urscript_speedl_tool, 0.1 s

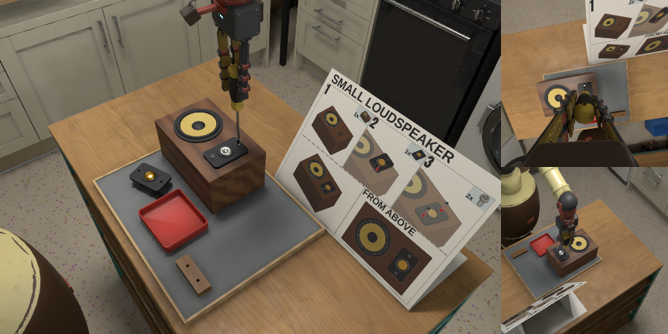R -26 506 677, 0 100 0, 48 0 -88, 30. Camera 803, 0 74 67, 100 0 0

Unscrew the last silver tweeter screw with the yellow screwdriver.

speedl(in_tool([0.001, -0.007, 0.000, 0.00, 0.01, -2.11]), a=5)
rq_move(214)
